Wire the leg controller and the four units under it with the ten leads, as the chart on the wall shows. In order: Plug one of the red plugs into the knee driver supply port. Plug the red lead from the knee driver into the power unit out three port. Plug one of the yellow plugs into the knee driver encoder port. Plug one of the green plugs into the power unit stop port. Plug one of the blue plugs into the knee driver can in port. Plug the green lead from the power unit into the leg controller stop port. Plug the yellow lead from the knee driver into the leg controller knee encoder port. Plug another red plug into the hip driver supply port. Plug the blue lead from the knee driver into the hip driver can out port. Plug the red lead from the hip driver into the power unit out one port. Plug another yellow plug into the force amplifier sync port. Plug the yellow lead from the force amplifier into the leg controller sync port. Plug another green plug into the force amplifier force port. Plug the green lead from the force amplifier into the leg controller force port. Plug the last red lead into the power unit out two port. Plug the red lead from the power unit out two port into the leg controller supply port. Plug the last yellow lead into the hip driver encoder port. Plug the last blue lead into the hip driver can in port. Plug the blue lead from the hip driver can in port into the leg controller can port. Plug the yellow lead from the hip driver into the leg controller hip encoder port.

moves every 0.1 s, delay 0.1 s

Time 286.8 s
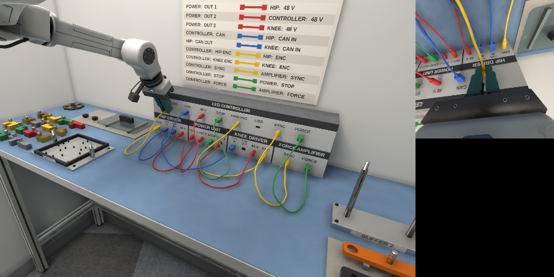C526 R469574449523586545411501545012e407499360

hold
hold
hold
R502499503
R503499505
R505499508501500500500
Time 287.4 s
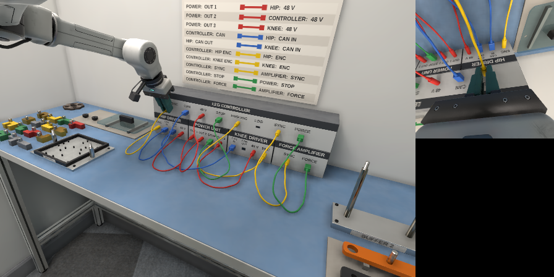C526 R469573450523586545411501545012e408499360

R505499510
R505499510
R505500510
hold
R503499506
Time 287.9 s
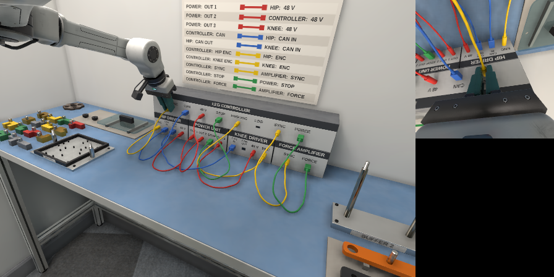C526 R470573452523587544411501545012e411500362

R501499503
R500499499
R499499498
hold
hold
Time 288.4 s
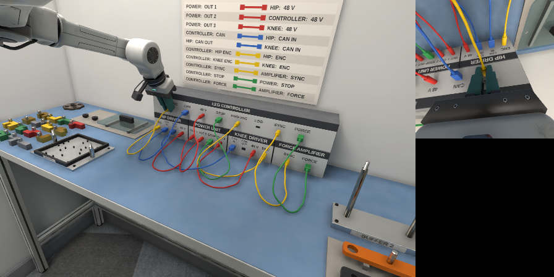C526 R470573452523586545411500545012e410500362

R500499499500500500520
hold
hold
hold
hold
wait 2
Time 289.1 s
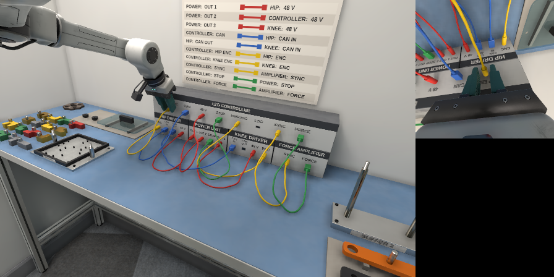C526 R470573452523586545411500545029e410500361

hold
R500499499
R499491498499500500500
R498481496498500501500
R497473489498500501500e490495492
R497471481498500501500e486501487
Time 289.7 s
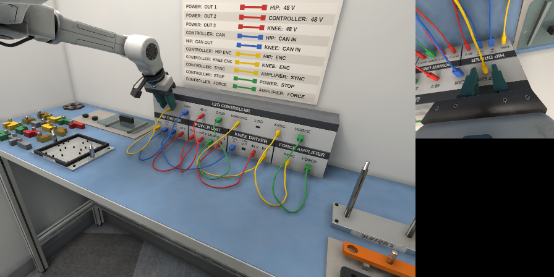C526 R470570451523587544411500545032e409498361

R497474473498500501500e483503483
R497477470498500501500e483501483
R497479467498500501500e484499483
R497480466498500501500
R498481466498500501500e486500483
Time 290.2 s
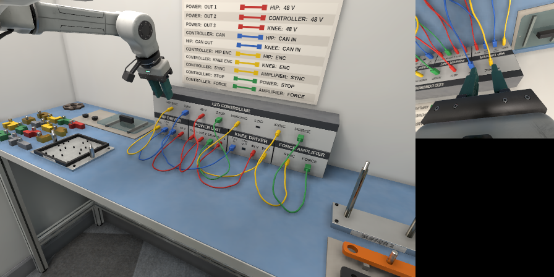C526 R469557438521589541411500545032e401498353

R497483467498500501500e488503484
R498486473498500501500
R499489480498500501500
R500494489498500501500
hold
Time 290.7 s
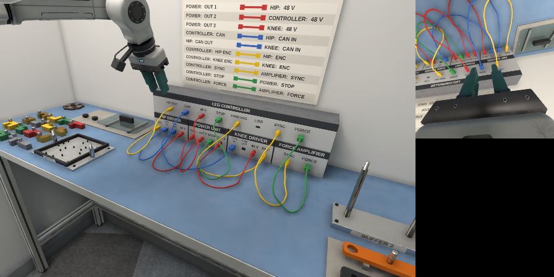C526 R468549423519590539410500544032e395497345

R500500499
hold
hold
hold
hold
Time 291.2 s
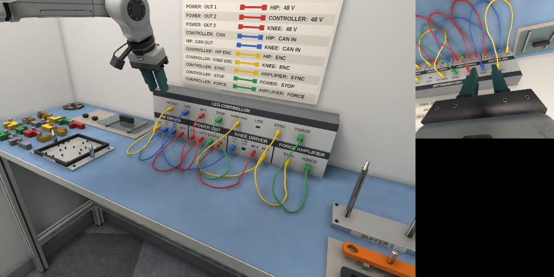C526 R468548422519590538410500545032e395496345

hold
hold
hold
hold
hold
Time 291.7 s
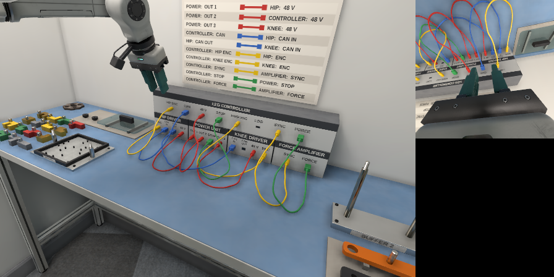C526 R468548422519590538410500545032e395496345

done
